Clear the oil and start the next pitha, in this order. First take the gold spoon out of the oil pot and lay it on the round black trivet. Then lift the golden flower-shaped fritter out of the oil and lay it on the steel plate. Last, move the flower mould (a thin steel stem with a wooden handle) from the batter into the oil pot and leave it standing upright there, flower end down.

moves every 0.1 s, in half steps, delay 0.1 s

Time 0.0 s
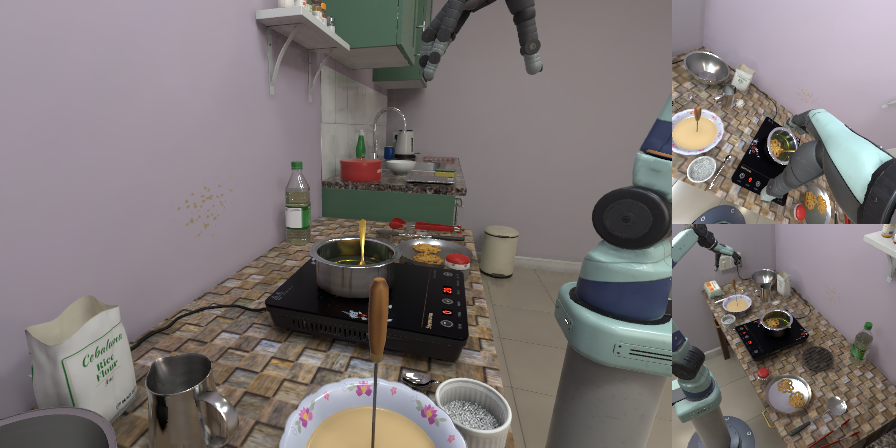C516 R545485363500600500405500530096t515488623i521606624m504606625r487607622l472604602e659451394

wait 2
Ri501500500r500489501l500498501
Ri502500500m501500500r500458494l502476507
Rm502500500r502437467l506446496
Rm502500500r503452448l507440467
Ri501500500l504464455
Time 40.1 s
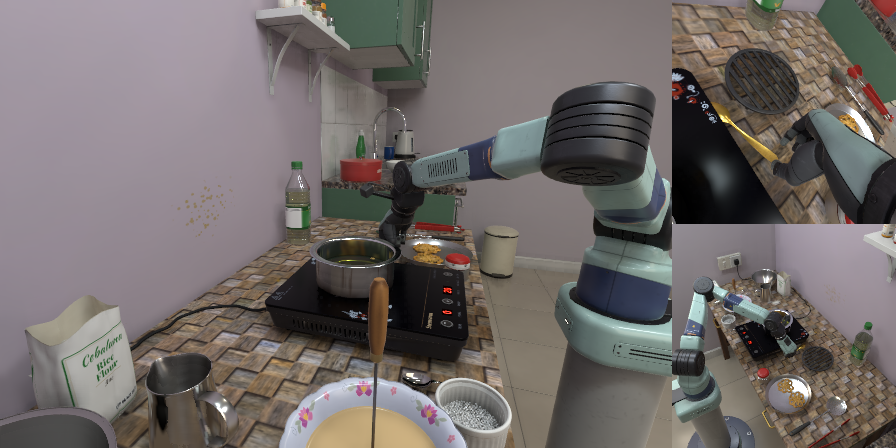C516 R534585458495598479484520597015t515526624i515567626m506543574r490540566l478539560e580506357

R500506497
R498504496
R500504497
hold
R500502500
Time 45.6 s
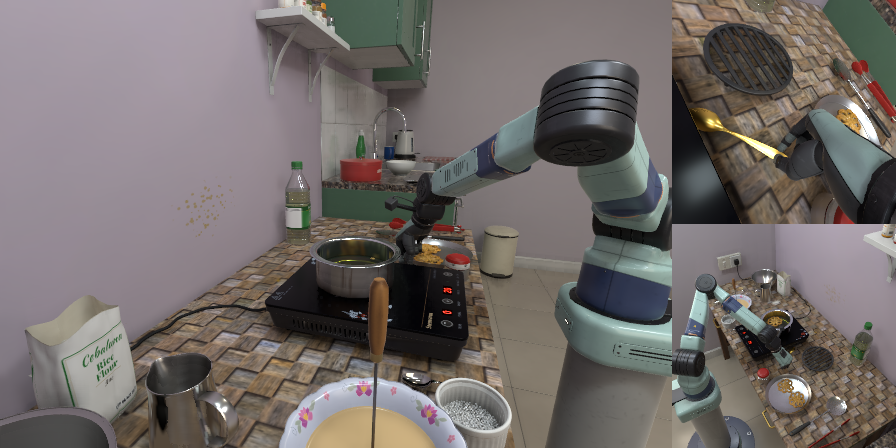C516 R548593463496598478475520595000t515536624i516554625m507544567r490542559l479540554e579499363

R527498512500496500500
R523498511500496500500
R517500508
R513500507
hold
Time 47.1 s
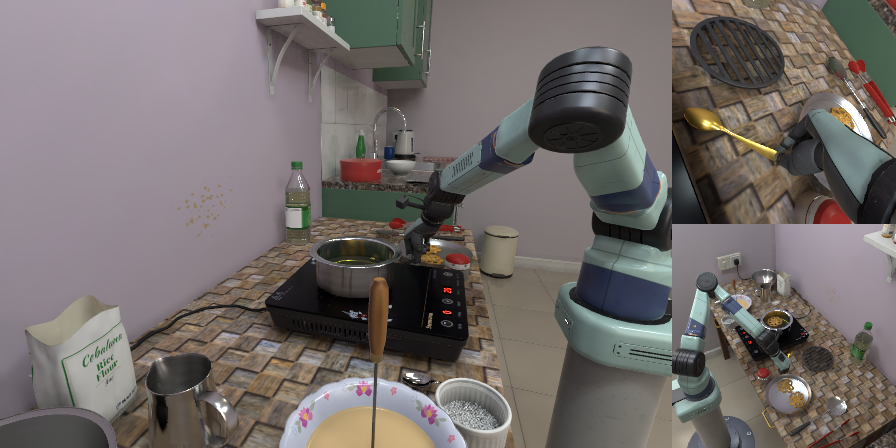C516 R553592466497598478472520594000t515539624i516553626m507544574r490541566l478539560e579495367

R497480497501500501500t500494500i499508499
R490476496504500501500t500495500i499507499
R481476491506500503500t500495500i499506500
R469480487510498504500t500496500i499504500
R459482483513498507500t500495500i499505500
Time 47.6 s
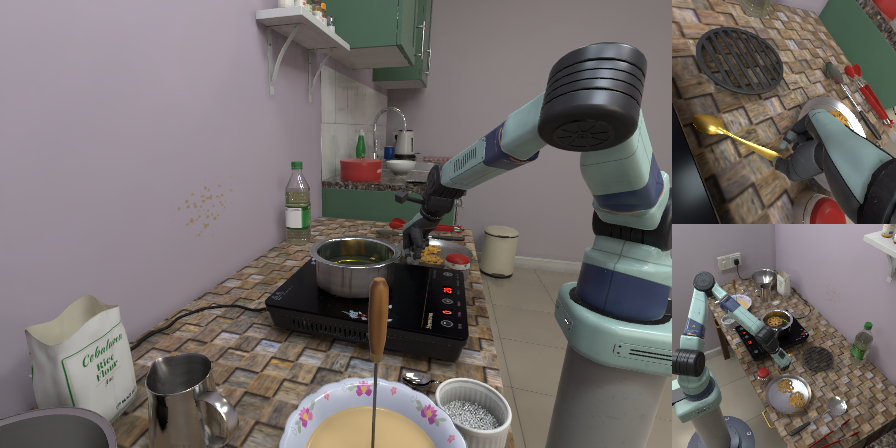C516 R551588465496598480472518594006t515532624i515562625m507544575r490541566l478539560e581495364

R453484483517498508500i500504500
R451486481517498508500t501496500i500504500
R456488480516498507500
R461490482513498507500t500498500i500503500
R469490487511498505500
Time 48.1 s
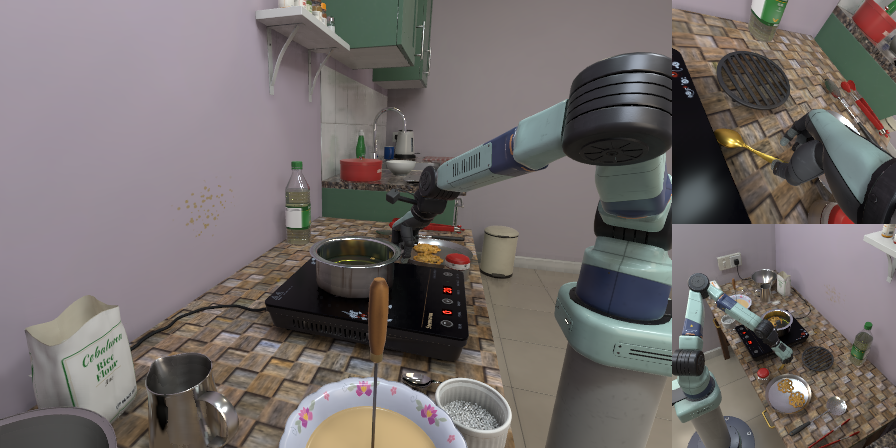C516 R543585462491599490470507595014t515526624i515567625m507544575r490541566l478539560e585499356

R474492489510498507500t500498500
R479494491507500504500
R484494493506500503500
R489496495
hold
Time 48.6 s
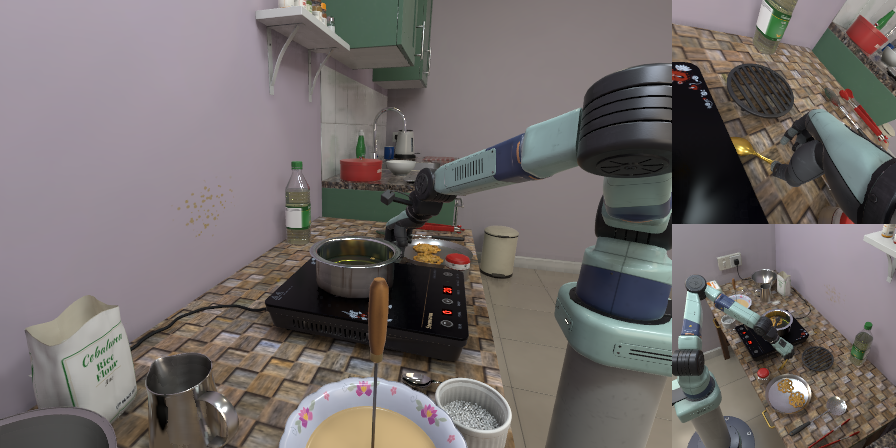C516 R538584460488599496470500595017t515524624i515569625m507544575r490541566l478539560e587502351

hold
hold
Ri500501500
Rt500495501i499508501
Rt500483502i499520502
Rt500471501i500528500
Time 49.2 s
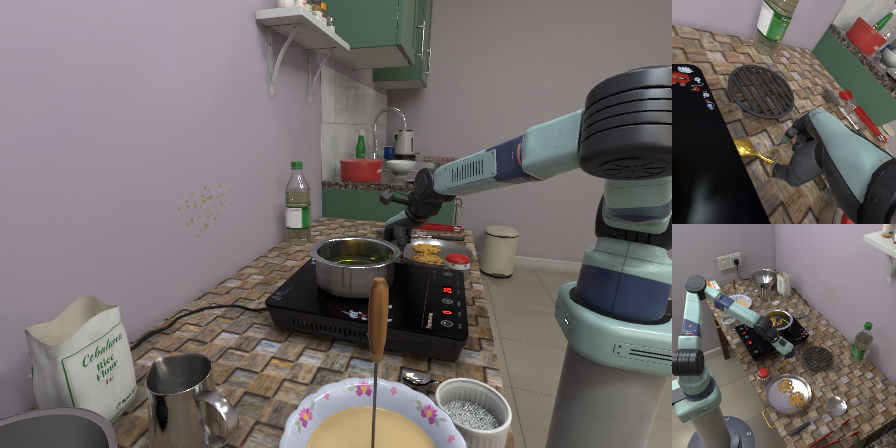C516 R537584459488599496470500595023t515521625i515575626m507544575r490541566l478539560e587503351

Rt500471498i501526497
Rt500481497
Ri500507498
hold
hold
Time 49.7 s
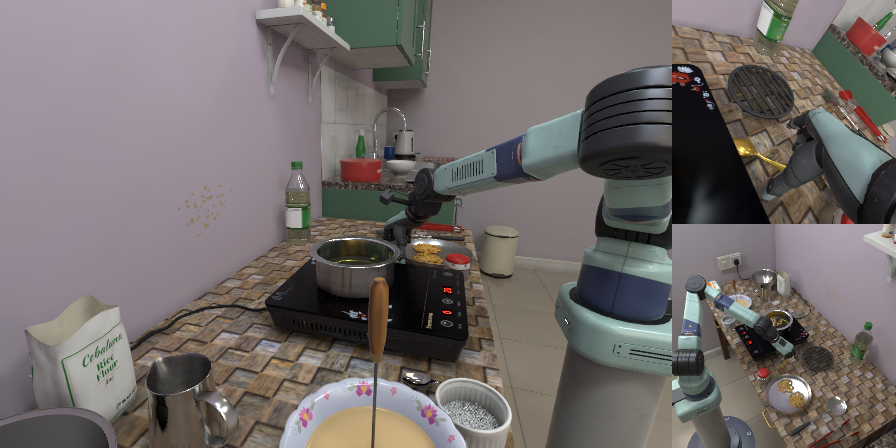C516 R537584460488599496470500595071t515488623i515605624m507544575r490541566l478539560e587503351

Rt500508501i500492501
R500502500t500511501i500488501
Rt500513500i500488501
R500504500t500511495i500493498
Rt500512489i500491489
Rt501512484i501489483
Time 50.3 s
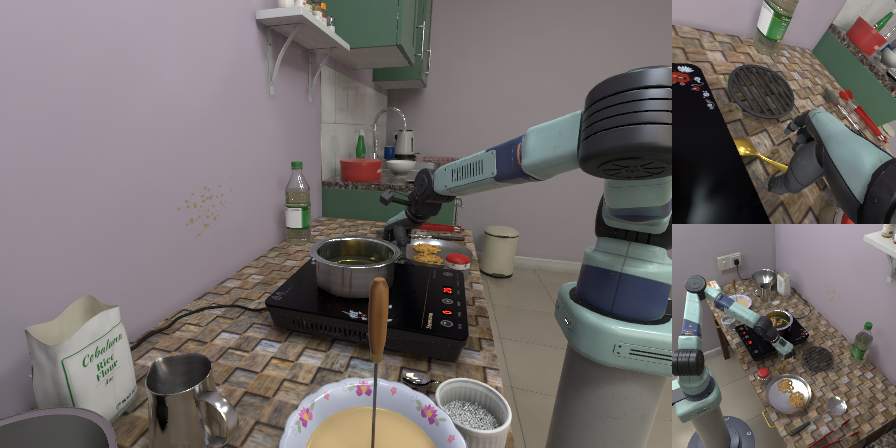C516 R537584459488599496470500595045t515506622i515589625m507544575r490541566l478539560e587503351

Rt501511487i501490485
Rt501512493i501491493
Rt500509498i501490498
Rt501509500i501491500
Rt500500499i500499499m500500499r500500499l501500499
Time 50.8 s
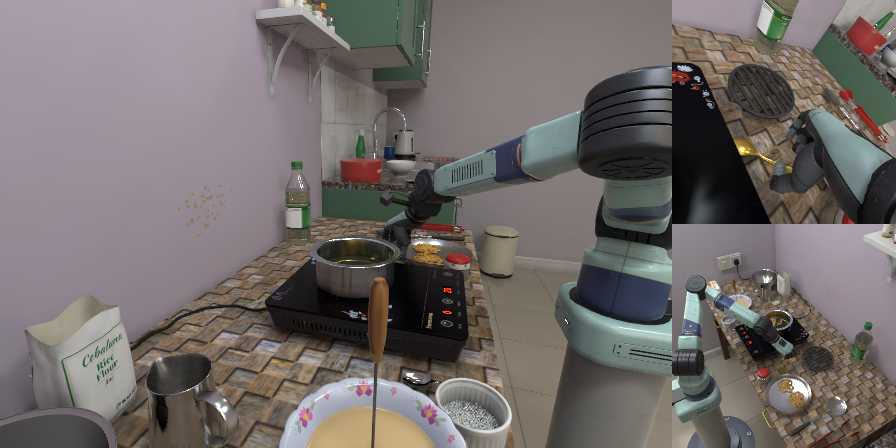C516 R537584460488599496470500595018t517524607i517570608m507544575r490541566l478539560e587503351

Rt500500499i500495500r500499500l501500500
Rt500498500i501497500
Rt500499500i501494499m500500498r500500498l500500498
Rt500504500i500498500m499500501r500501500l500499500
Rt501505500r500500501l500500501
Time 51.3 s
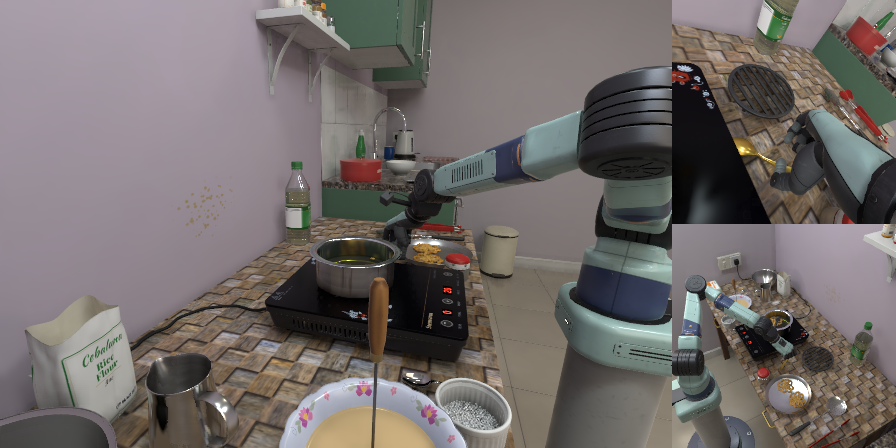C516 R537584459488599496470500595015t517524606i518565608m507544573r490540565l479539559e587503351

Rl500500501
Rt500500499i500498499m500500499r500500499
Rt500499500i500501500m501500500r500501500
R497502500t500501500i500501500r500500501
R497504500i500501500m500500501r500500501
R496506499
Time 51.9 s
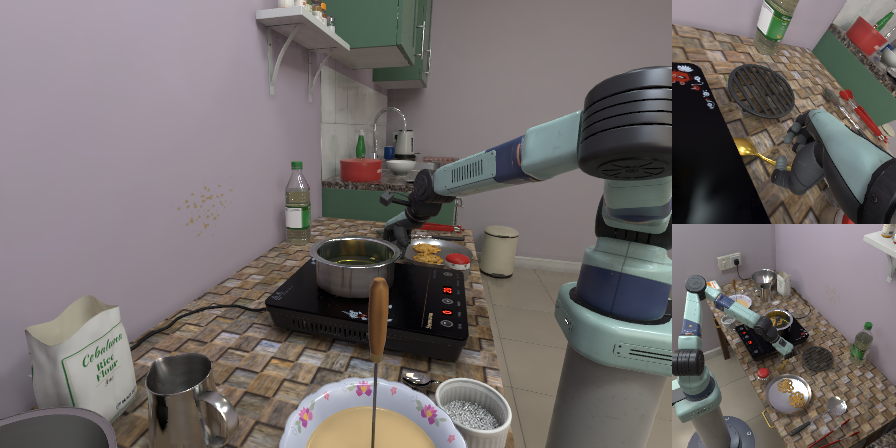C516 R537584459488599496470500595010t518529606i518564608m507544574r490540566l478539560e587503351

R497506500
R497508500
R497508500
R497510497
R496510496
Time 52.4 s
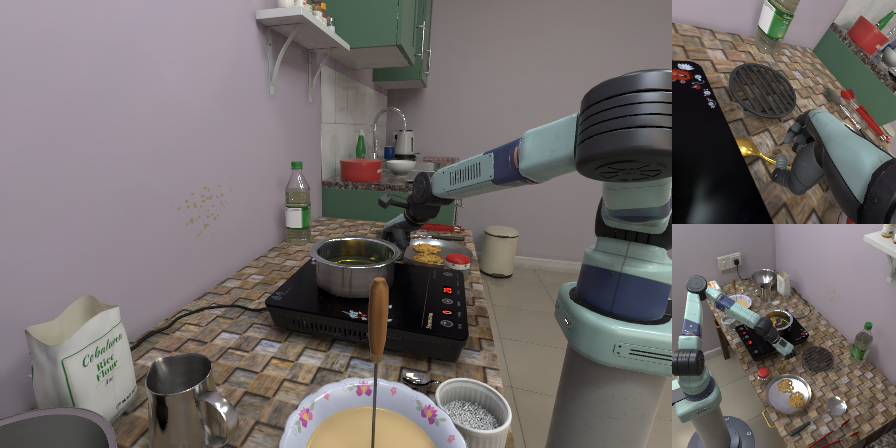C516 R537586459488599496470500595009t518530606i518564608m506543574r490540566l478539560e586504351

R496510496
R496510496
R497510497
R499510499
R499510499
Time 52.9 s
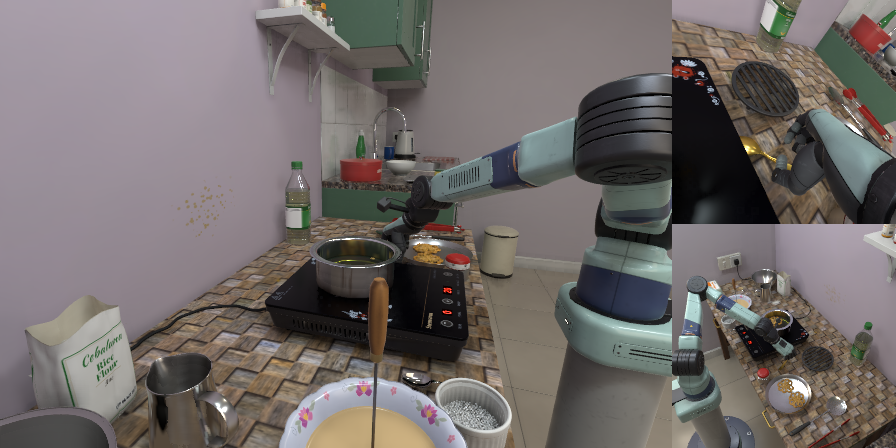C516 R536588459488599496470500595009t518530606i518564608m506543574r490540566l478539560e586505351

R497512497
R496512496
R496512496e497512494
R497510494
R497510494
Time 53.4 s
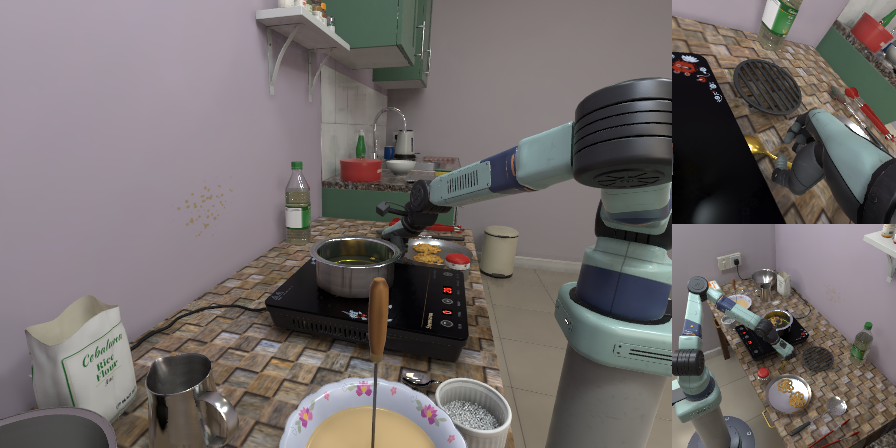C516 R535590458488599496470500595009t518530606i518564608m506543574r490540566l478539560e585506351

R496510496
R496510496
R496510499
R497510497
R499510499
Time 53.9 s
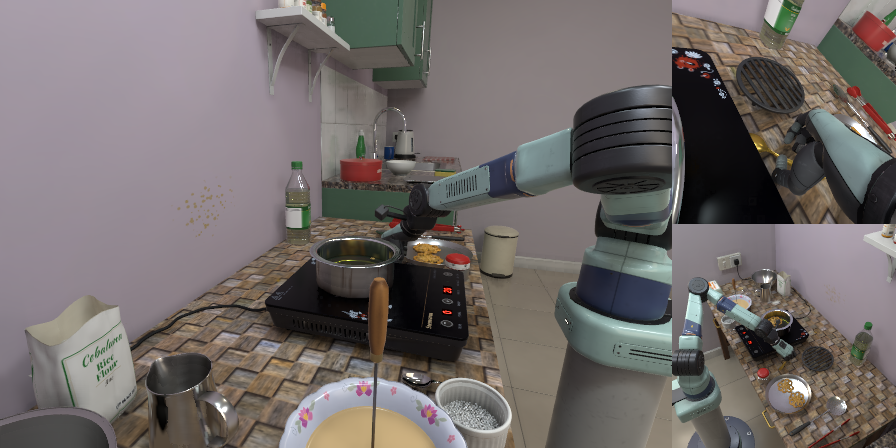C516 R535592457488599496470500595009t518530606i518564608m506543574r490540566l478539560e585507351

R499510499
R499508499
R497506497
R499504499
R499504499
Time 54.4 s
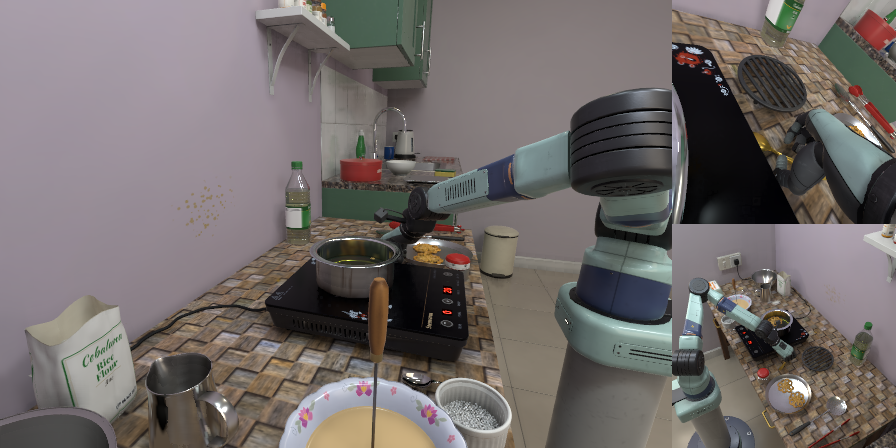C516 R534594457488599496470500595009t518530606i518564608m506543574r490540566l478539560e584508351

hold
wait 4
R501502501
R501506501
R501510501
R503512500
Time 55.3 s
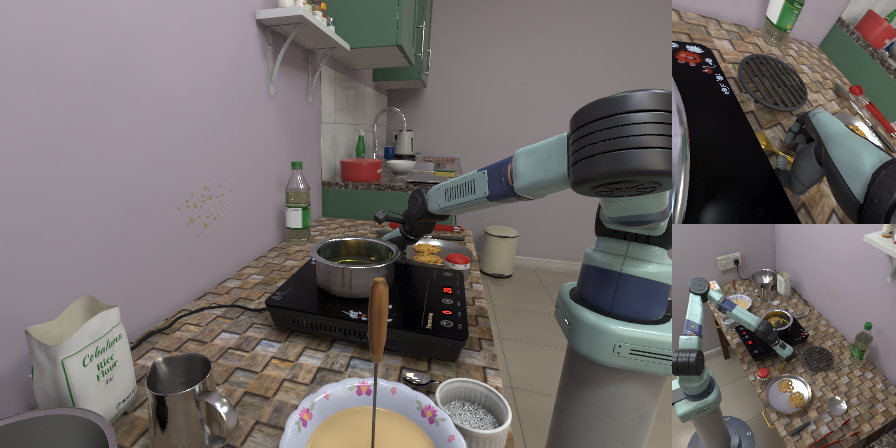C516 R534594457488599496470500595009t518530606i518564608m506543574r490540566l478539560e584508351

R503512500
R504514501
R504514501
R503512503
hold
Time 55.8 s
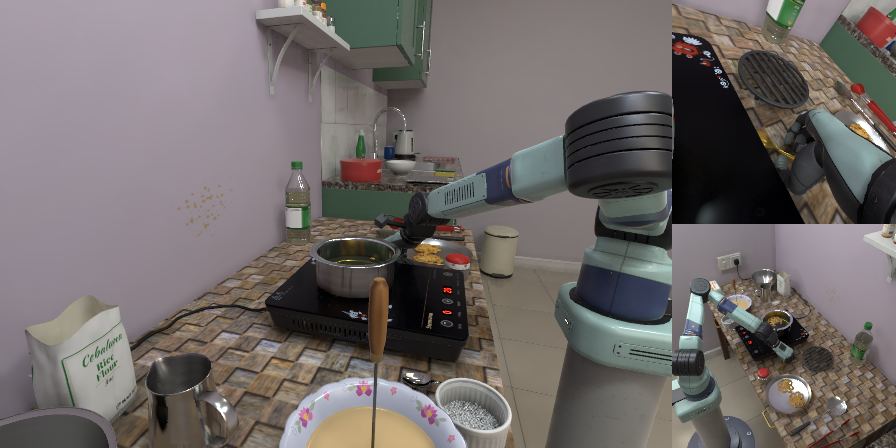C516 R535597457488599496470500595009t518530606i518564608m506543574r490540566l478539560e583509351

R501504501
hold
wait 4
R500502500
hold
R500504500
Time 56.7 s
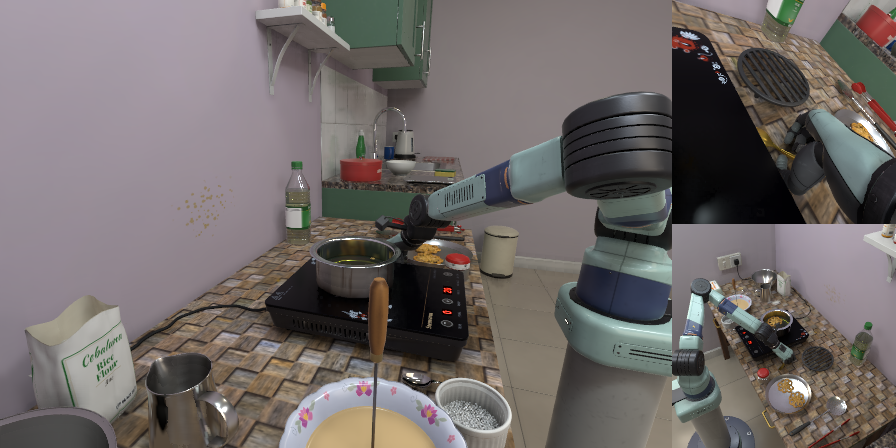C516 R535598457488599496470500595009t518530606i518564608m506543574r490540566l478539560e583509352

R500504500
hold
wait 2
R500502500
hold
hold
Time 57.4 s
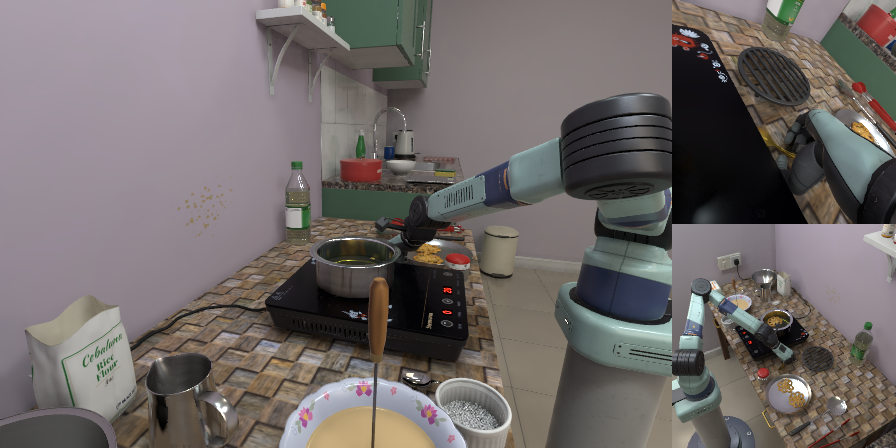C516 R535599457488599496470500595009t518530606i518564608m506543574r490540566l478539560e582509352

R497502500
R497504500
hold
R500504500
hold
R500504500
hold
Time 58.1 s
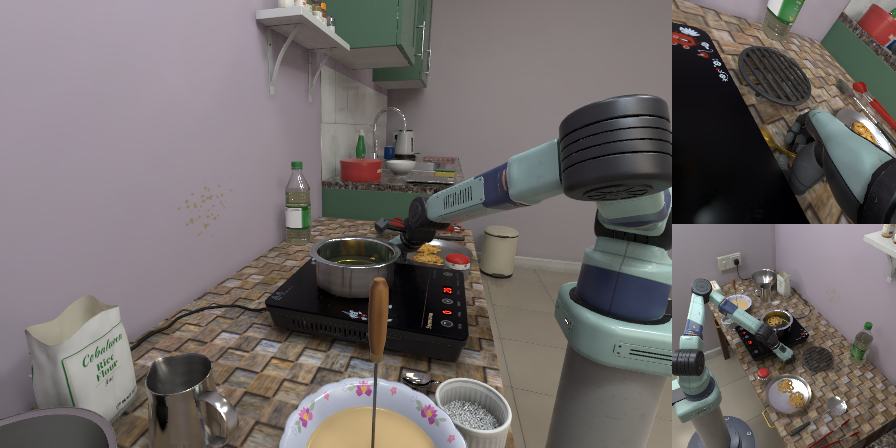C516 R535599458488599496470500595009t518530606i518564608m506543574r490540566l478539560e582510352

hold
R500502500t500500501i500500501
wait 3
Ri499500501
hold
hold
Rt500505500i501495500
R501502499
Ri501495500
Rt500502500i500495500
Ri500495500
Rt500502500i501495500
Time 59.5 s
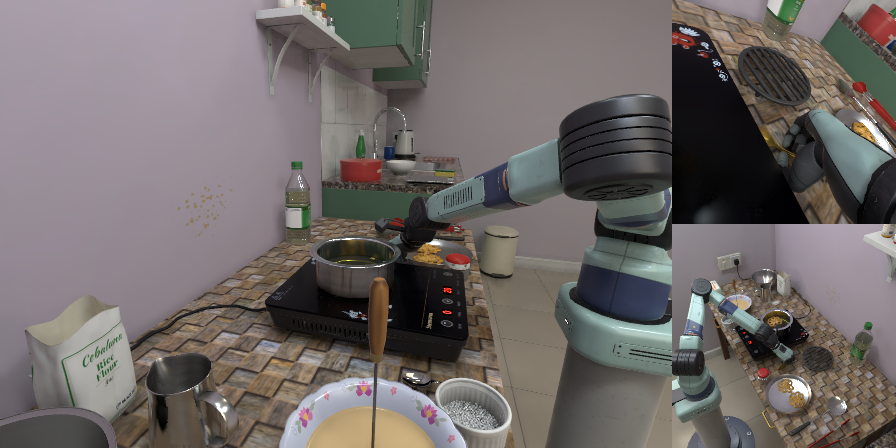C516 R535599457488599496470500595001t518535606i519558608m506543574r490540566l478539560e582510352

Rt500503500i501495500
Rt500503500
Rt500498500i499500500
R500504500t500501498i500498498m500500499r500500499l501500499
Rt500503498i500496498m500500497r500500497l501500497
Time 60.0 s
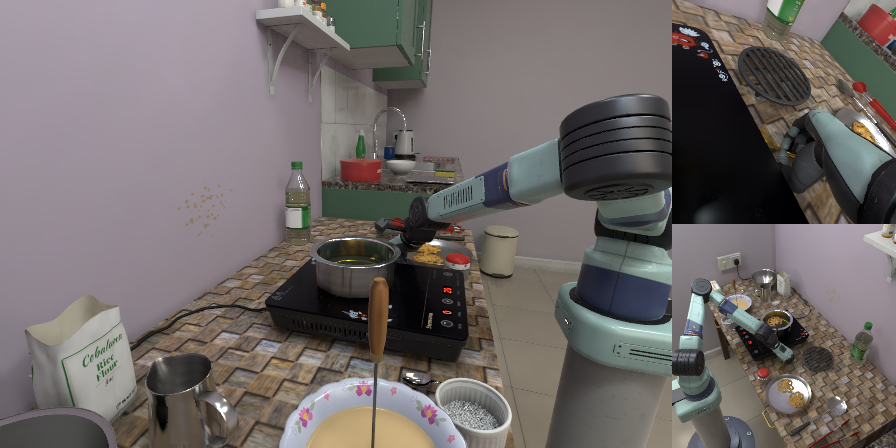C516 R535599457488599496470500595000t518536606i519553608m506543574r490540566l478539560e582510352

R500502500
Rm500500497r500500497l501500497
Rm500500497r500500497
Rm500500497r500500497l500500498
Rm500500497r500500497l500500498
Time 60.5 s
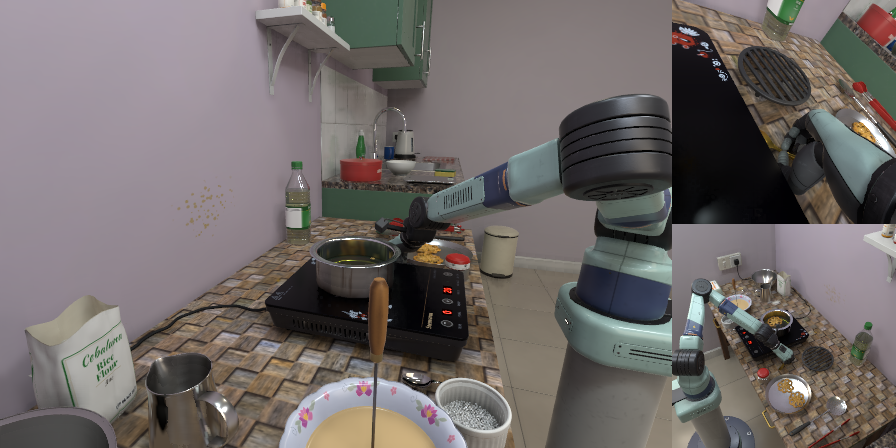C516 R535599457488599496470500595000t518536606i519552608m506544570r490540562l479539556e582510352

hold
Rm500500497r500501498l500501498
hold
hold
R501496501i501497498m500501499r500501499l500501499
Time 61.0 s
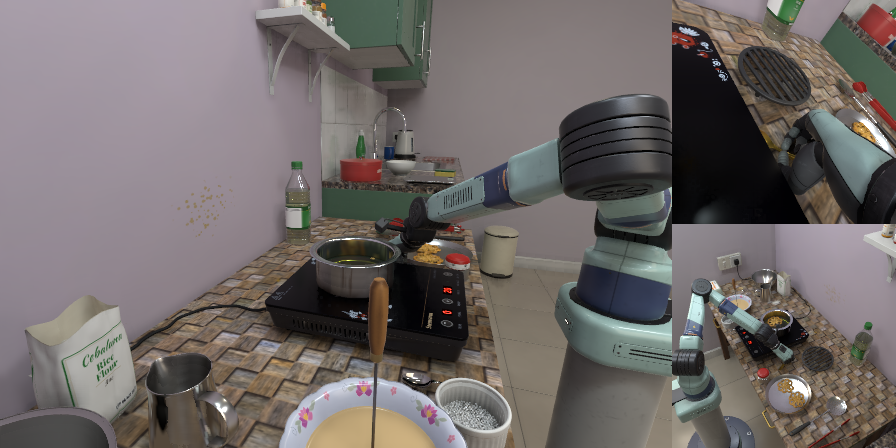C516 R535599457488599496470500595000t518536606i519552608m507544566r490541559l479540553e582510352

R502492504
R502488510
R502484516
R500482520
R501478523
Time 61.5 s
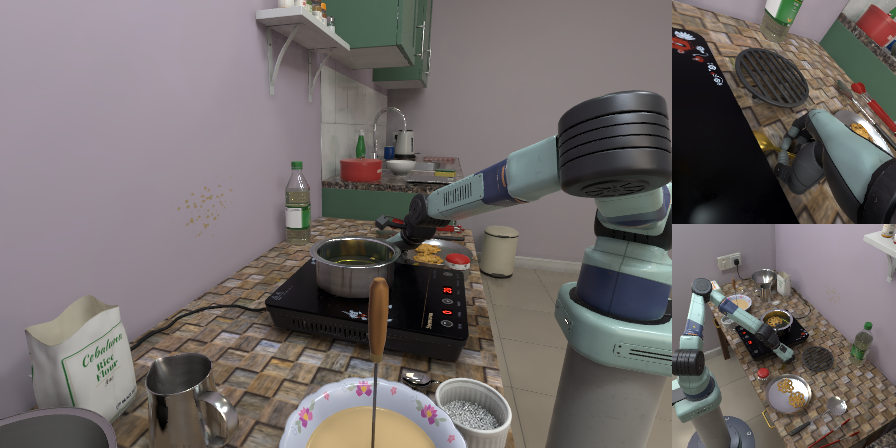C516 R535597459488599496470500595000t518536606i520552608m507545565r490541558l478541552e582509353

R498476523
R495476520
R493476516
R495480511
R496484507
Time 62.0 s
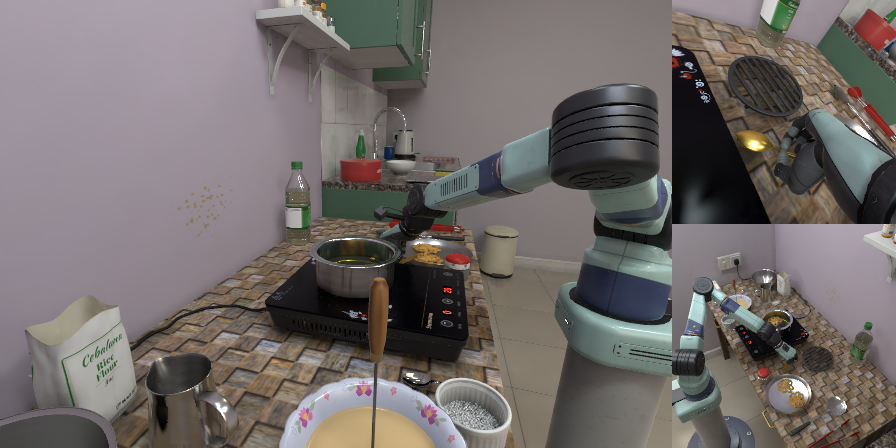C516 R534592463488599496470500595000t518536606i520552608m507545565r490541558l478541552e581506356

hold
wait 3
R499498501
R497496506
R493492513
R489488517
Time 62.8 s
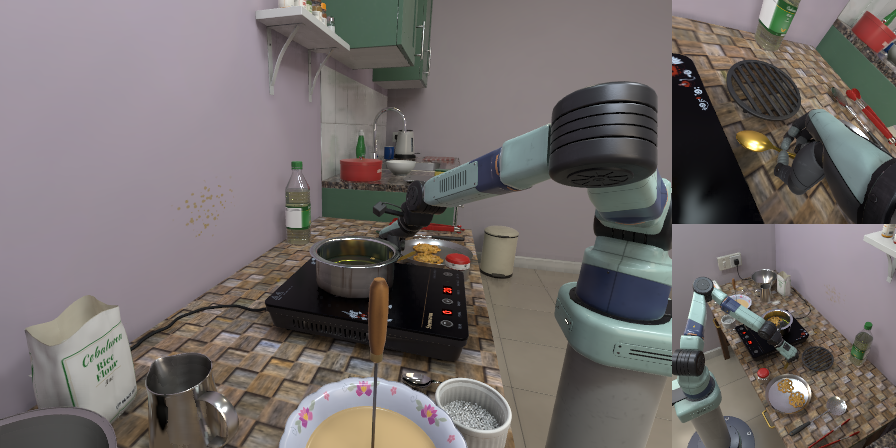C516 R534591464488599496470500595000t518536606i520552608m507545565r490541558l478541552e580506356

R482486522
R478484526500498500500
R471486530500496500500
R464488535501494501500
R460494536501492501500
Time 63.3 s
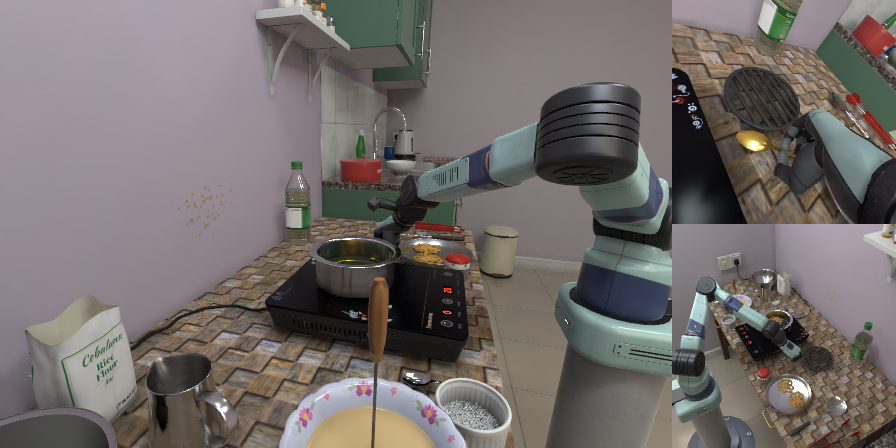C516 R531589468488599496469500595000t518536606i520552608m507545565r490541558l478541552e578506360

R456496535501490501500
R456498535500490500500
R456496535500490500500
R454498534500490500500
R453500532500490500500
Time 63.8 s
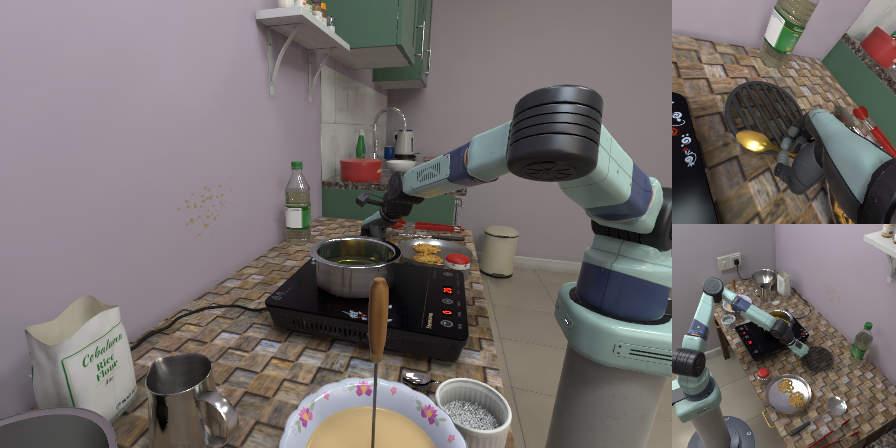C516 R522588475489599496463500593000t518536606i520552608m507545565r490541558l478541552e573506368

R450500532499490501500t501504499i500496498r499501499
R450500535499490501500
R451496536500488500500
R454496536500488500500
R456500535501490501500
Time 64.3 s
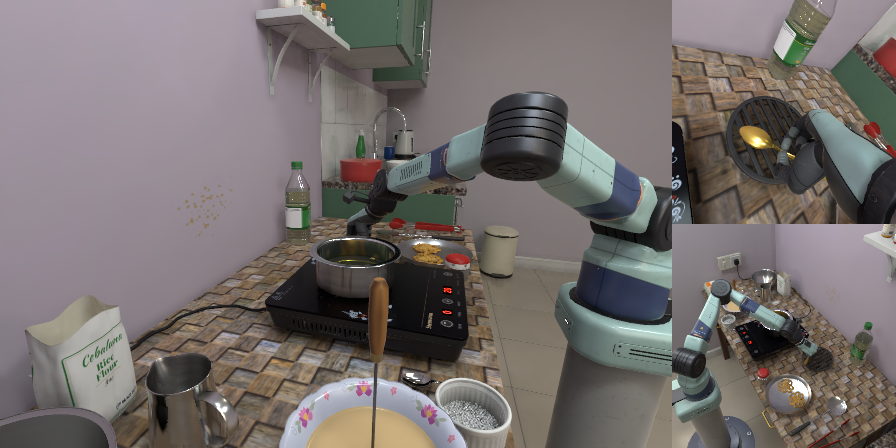C516 R513588481489599495457500590000t518536607i519552608m507545565r490542557l478541552e567507377

R457504533501490501500
R465512528e480520533
R475518520500494500500e484520526
R487524510
R496526504
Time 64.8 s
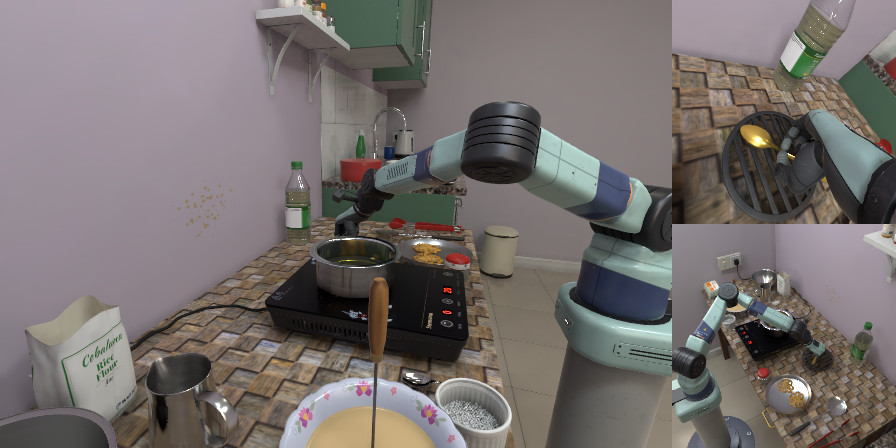C516 R505589488489599494451500587000t518536607i519552608m507545565r489542557l478541552e563510385

R499524501
R501520501
hold
R500506500
hold
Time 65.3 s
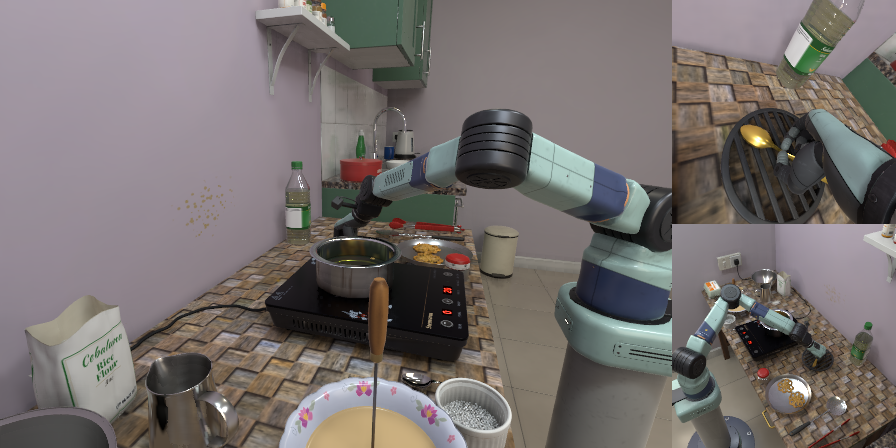C516 R504593488489599494450500587000t518536607i519552608m507545565r489542557l478541552e562512386

hold
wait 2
R500502500
R499504501
R499506501
R499508501
